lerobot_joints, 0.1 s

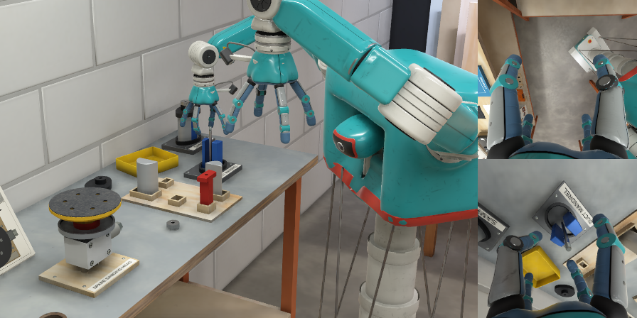R joints 63 108 -78 108 -77 69 146, 340 -545 139, 0 1 -100, 69 72 1, 57, tips 0 -39 125, 72 0 123, 0 31 125, -72 0 123. L joints 104 68 -59 94 -65 115 -34, 417 276 419, 0 0 -100, 0 -100 0, 126, tips 0 73 123, 73 0 123, 0 -73 123, -73 0 123. Torso joints 453. Base. Camera 796 1379 801, -26 -90 -36, -96 28 1
{"right_j1.pos": 62.7, "right_j2.pos": 108.3, "right_j3.pos": -78.1, "right_j4.pos": 108.2, "right_j5.pos": -76.9, "right_j6.pos": 69.3, "right_j7.pos": 146.2, "right_grip.pos": 45, "right_thumb_x.pos": 0.0, "right_thumb_y.pos": -39.2, "right_thumb_z.pos": 124.8, "right_index_x.pos": 72.1, "right_index_y.pos": 0.0, "right_index_z.pos": 123.3, "right_middle_x.pos": 0.0, "right_middle_y.pos": 31.0, "right_middle_z.pos": 124.5, "right_ring_x.pos": -72.4, "right_ring_y.pos": 0.0, "right_ring_z.pos": 123.4, "left_j1.pos": 103.5, "left_j2.pos": 68.4, "left_j3.pos": -59.5, "left_j4.pos": 93.7, "left_j5.pos": -64.7, "left_j6.pos": 115.3, "left_j7.pos": -33.7, "left_grip.pos": 100, "left_thumb_x.pos": 0.0, "left_thumb_y.pos": 72.7, "left_thumb_z.pos": 123.1, "left_index_x.pos": 72.8, "left_index_y.pos": 0.0, "left_index_z.pos": 123.1, "left_middle_x.pos": 0.0, "left_middle_y.pos": -72.8, "left_middle_z.pos": 123.1, "left_ring_x.pos": -72.8, "left_ring_y.pos": 0.0, "left_ring_z.pos": 123.1, "t1.pos": 453.2, "forward.pos": 0.0, "left.pos": 0.0, "turn_left.pos": 0.0}

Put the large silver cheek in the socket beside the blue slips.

{"right_j1.pos": 66.0, "right_j2.pos": 108.7, "right_j3.pos": -73.9, "right_j4.pos": 107.7, "right_j5.pos": -75.2, "right_j6.pos": 76.5, "right_j7.pos": 138.2, "right_grip.pos": 92, "right_thumb_x.pos": 0.0, "right_thumb_y.pos": -65.2, "right_thumb_z.pos": 123.8, "right_index_x.pos": 72.5, "right_index_y.pos": 0.0, "right_index_z.pos": 123.3, "right_middle_x.pos": 0.0, "right_middle_y.pos": 66.0, "right_middle_z.pos": 123.5, "right_ring_x.pos": -72.3, "right_ring_y.pos": 0.0, "right_ring_z.pos": 123.5, "left_j1.pos": 103.5, "left_j2.pos": 68.3, "left_j3.pos": -59.5, "left_j4.pos": 93.5, "left_j5.pos": -64.8, "left_j6.pos": 115.3, "left_j7.pos": -33.8, "left_grip.pos": 100, "left_thumb_x.pos": 0.0, "left_thumb_y.pos": 72.7, "left_thumb_z.pos": 123.1, "left_index_x.pos": 72.8, "left_index_y.pos": 0.0, "left_index_z.pos": 123.1, "left_middle_x.pos": 0.0, "left_middle_y.pos": -72.8, "left_middle_z.pos": 123.1, "left_ring_x.pos": -72.8, "left_ring_y.pos": 0.0, "left_ring_z.pos": 123.1, "t1.pos": 453.2, "forward.pos": -0.1, "left.pos": 0.0, "turn_left.pos": 0.0}
